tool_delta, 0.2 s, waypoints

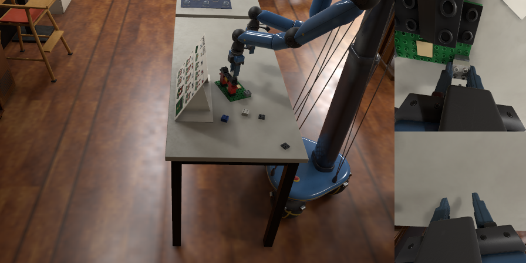R 351 1105 1941, 0 100 0, -26 0 96, 46. L 251 1149 1759, 0 100 0, -41 0 91, 30. Base. Camera 1203, 2 67 74, 100 -4 0

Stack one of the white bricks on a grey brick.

R500500500 L499501502500500501470
